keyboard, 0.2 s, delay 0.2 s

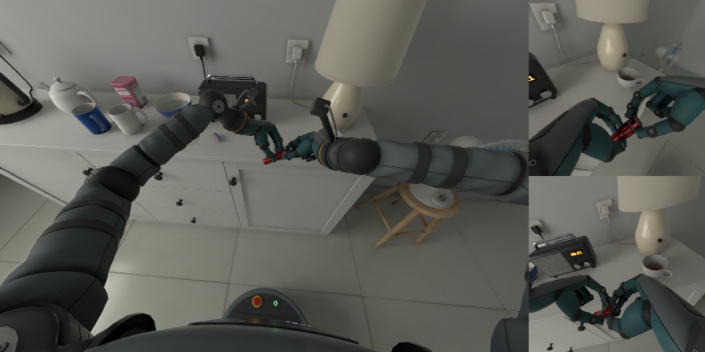R 68 354 354, -68 69 26, 47 14 87, 20, tips 15 29 124, 24 64 125, 6 65 125, -10 40 66, -21 39 59. L 34 381 371, 43 80 -41, -50 -16 -85, 16, tips 15 -31 124, 23 -62 126, 6 -61 125, -10 -43 56, -22 -41 51. Camera 468, 0 79 61, 100 0 0

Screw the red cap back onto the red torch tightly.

R> a1 k16 e16 j6 x17 thumb 0 -1 1 index 0 -1 1 middle 0 -1 1 ring 0 0 -2 little 1 0 -2 L> a1 s1 i8 q7 l3 x15
